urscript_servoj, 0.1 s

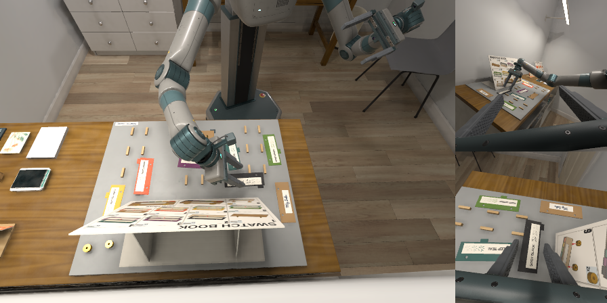R joints 52 42 -24 63 -101 97 -65, 718 -419 56, 16 52 -84, 94 -33 -3, 58. L joints 28 26 -1 122 -75 76 -8, 512 99 285, 9 -99 -7, -91 -11 39, 128. Torso joints 656. Base. Camera 981 -592 722, -47 22 -86, 40 92 2
servoj([0.9159, 0.7378, -0.4151, 1.1081, -1.7672, 1.6853, -1.1425]) # right
rq_move(140) # right
servoj([0.4878, 0.4555, -0.0181, 2.1273, -1.3016, 1.3338, -0.1479]) # left
rq_move(0) # left
set_torso([0.656])
set_base([0.000, 0.000, 0.0000])

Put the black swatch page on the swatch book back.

servoj([0.9075, 0.7263, -0.4200, 1.1043, -1.7753, 1.6678, -1.1447]) # right
servoj([0.4883, 0.4554, -0.0184, 2.1265, -1.3016, 1.3339, -0.1482]) # left
